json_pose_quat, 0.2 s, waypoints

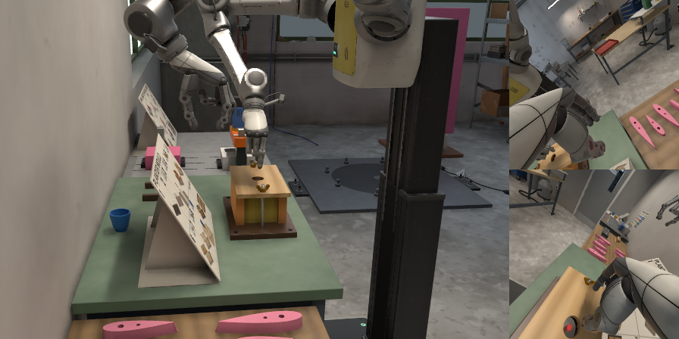R 362 20 997, 1 0 -100, 9 100 0, 31, tips 13 18 134, 16 84 135, 7 47 80, -11 44 71. L 526 411 1203, 0 0 -100, 100 3 0, 36, tips 14 -25 134, 25 -77 136, 7 -77 135, -11 -44 71. Base. Camera 564 1466 1448, -12 -94 -31, -99 12 1
{"right": {"position": [0.362, 0.020, 0.997], "rotation": [0.003, 0.044, 0.999, -0.002], "gripper": 0.031, "thumb": [0.013, 0.018, 0.134], "index": [0.016, 0.084, 0.135], "middle": [0.007, 0.047, 0.080], "ring": [-0.011, 0.044, 0.071]}, "left": {"position": [0.526, 0.411, 1.203], "rotation": [0.000, -0.697, -0.717, -0.002], "gripper": 0.036, "thumb": [0.014, -0.025, 0.134], "index": [0.025, -0.077, 0.136], "middle": [0.007, -0.077, 0.135], "ring": [-0.011, -0.044, 0.071]}, "base": [0.000, 0.000, 0.000]}

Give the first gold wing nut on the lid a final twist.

{"right": {"position": [0.363, -0.015, 0.997], "rotation": [0.000, -0.114, 0.993, 0.001], "index": [0.016, 0.083, 0.135], "middle": [0.007, 0.047, 0.079]}, "left": {"gripper": 0.037, "thumb": [0.014, -0.024, 0.134], "index": [0.025, -0.076, 0.136]}}
